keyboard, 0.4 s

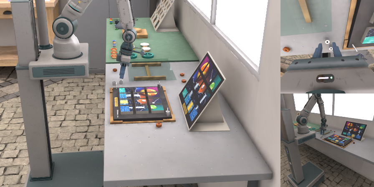R -101 769 1937, -20 98 -2, 7 0 -100, 34. Base. Camera 822, 0 41 91, 100 0 0

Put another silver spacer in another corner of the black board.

> a2 f21 s1
